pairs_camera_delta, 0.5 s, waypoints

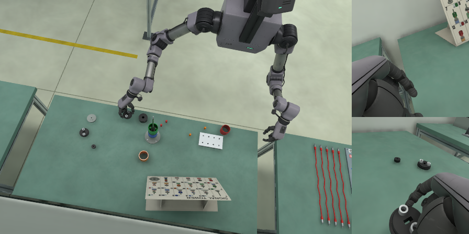R -309 -18 1498, 6 69 72, -93 29 -20, 33, tips 14 14 124, 23 79 125, 5 43 67, -11 40 59, -27 38 54. L 543 118 1430, -39 32 86, 6 -92 38, 14, tips 15 -26 125, 22 -67 126, 5 -43 74, -11 -40 66, -27 -37 59. Base. Camera 1452, 10 -40 -91

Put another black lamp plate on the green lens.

R: position x=+33 y=+7 z=-68 rotation rx=+2.0 ry=-8.7 rz=-19.9 grip=-14 thumb thumb_x=+4 thumb_y=+21 thumb_z=-3 index index_x=-2 index_y=-21 index_z=-4 middle middle_x=+0 middle_y=+1 middle_z=-3 ring ring_x=+0 ring_y=+1 ring_z=-3 little little_x=+0 little_y=+2 little_z=-3 | L: position x=+0 y=+0 z=+0 rotation rx=+0.0 ry=+0.0 rz=+0.0 grip=+1 thumb thumb_x=+0 thumb_y=+0 thumb_z=+0 index index_x=+0 index_y=+0 index_z=+0 middle middle_x=+0 middle_y=+0 middle_z=+0 ring ring_x=+0 ring_y=+0 ring_z=+0 little little_x=+0 little_y=+0 little_z=+0 | base forward=+0 left=+0 turn_left=+0.0
